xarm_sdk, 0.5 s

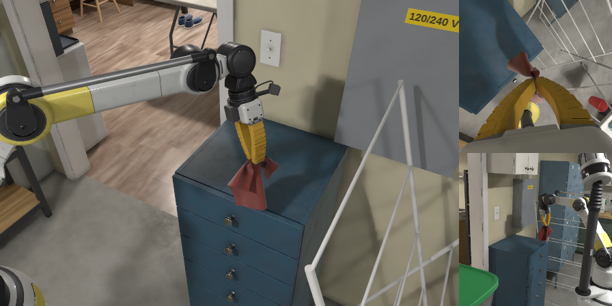R 755 94 314, 14 -24 -96, 22 -94 27, 0. Camera 496 -632 982, 19 74 -64, 97 -26 -1
arm.set_servo_cartesian([754.5, 94.2, 313.6, 164.4, -4.3, 14.7])
arm.set_gripper_position(2)

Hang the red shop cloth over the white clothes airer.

arm.set_servo_cartesian([755.1, 89.5, 316.1, 163.5, -4.4, 16.5])
arm.set_gripper_position(0)
